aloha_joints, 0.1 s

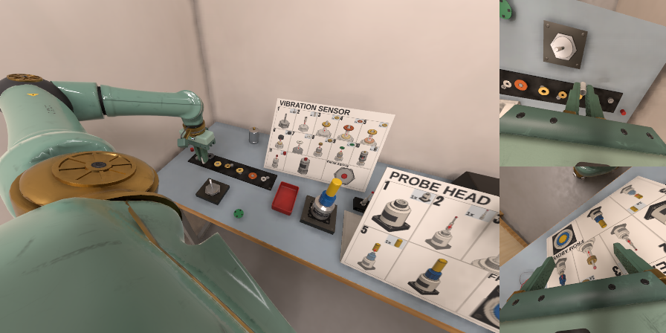R joints 121 33 -119 80 -96 96 -172, 547 -226 250, 0 0 -100, -5 100 0, 110. L joints 69 103 -80 113 114 -87 58, 295 533 120, 0 0 -100, -39 92 0, 12. Torso joints 369. Base. Head 48 45. Camera 110 60 548, 47 53 -71, 74 -67 0
[1.205, 1.800, -1.396, 1.965, 1.996, -1.517, 1.021, 0.10, 2.110, 0.570, -2.075, 1.394, -1.668, 1.684, -3.010, 1.00, 0.369, 0.000, 0.000, 0.000, 0.836, 0.784]

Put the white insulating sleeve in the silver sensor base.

[1.182, 1.816, -1.384, 2.086, 1.970, -1.507, 1.125, 0.08, 2.110, 0.570, -2.074, 1.395, -1.668, 1.683, -3.010, 1.00, 0.369, 0.000, 0.000, 0.000, 0.836, 0.784]
